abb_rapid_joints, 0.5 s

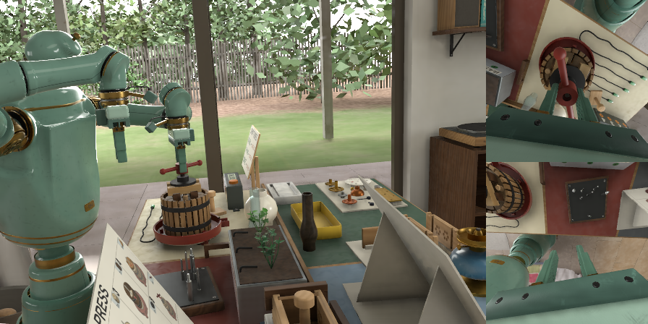R joints 138 58 -112 112 153 -116 60, 420 -286 1133, -1 0 -100, 49 -87 0, 36. L joints 87 9 -69 90 133 -141 -22, 470 6 1031, 0 0 -100, -46 89 0, 33. Torso joints 317. Base. Camera 883 -1257 1332, -17 96 -22, 99 16 -7
T_ROB_R: MoveAbsJ [137.7,57.9,-111.8,112.3,152.6,-116.3,60.5], vmax, fine, tool0;
T_ROB_R: g_MoveTo 35.8;
T_ROB_L: MoveAbsJ [87.3,9.5,-68.6,89.6,133.5,-140.5,-21.8], vmax, fine, tool0;
T_ROB_L: g_MoveTo 33.0;
Set_torso [317.3];
Set_base [0.0,0.0,0.0];

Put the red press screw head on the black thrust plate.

T_ROB_L: MoveAbsJ [86.7,9.4,-68.3,89.7,133.2,-141.0,-23.9], vmax, fine, tool0;
T_ROB_L: g_MoveTo 50.0;
Set_base [0.1,0.0,0.0];
